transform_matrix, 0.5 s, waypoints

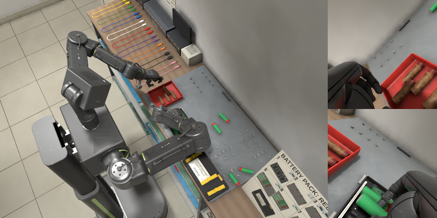R 429 66 44, 0 14 -99, 100 1 0, 6, tips 13 27 104, 13 52 105, 5 38 52, -9 36 47, -18 35 43. L 430 271 101, 10 -1 -99, -99 10 -10, 13, tips 14 -21 90, 14 -57 92, 5 -36 62, -9 -34 55, -18 -32 50. Base. Camera 103 -617 1370, 19 49 -85, 88 -47 -7
right matrix: -0.008 1.000 0.002 0.429 0.990 0.008 0.142 0.066 0.142 0.004 -0.990 0.044; gripper: 0.006; thumb: 0.013 0.027 0.104; index: 0.013 0.052 0.105; middle: 0.005 0.038 0.052; ring: -0.009 0.036 0.047; little: -0.018 0.035 0.043
left matrix: -0.096 -0.990 0.104 0.430 -0.995 0.095 -0.013 0.271 0.003 -0.104 -0.995 0.101; gripper: 0.013; thumb: 0.014 -0.021 0.090; index: 0.014 -0.057 0.092; middle: 0.005 -0.036 0.062; ring: -0.009 -0.034 0.055; little: -0.018 -0.032 0.050
base: 0.000 0.000 0.000

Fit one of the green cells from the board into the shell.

right matrix: -0.007 1.000 0.001 0.428 1.000 0.007 0.005 0.069 0.005 0.001 -1.000 0.035; gripper: 0.000; thumb: 0.014 0.038 0.101; index: 0.015 0.041 0.101; ring: -0.009 0.036 0.046
left matrix: -0.096 -0.990 0.103 0.430 -0.995 0.096 -0.013 0.272 0.003 -0.104 -0.995 0.101; gripper: 0.012; thumb: 0.014 -0.022 0.090
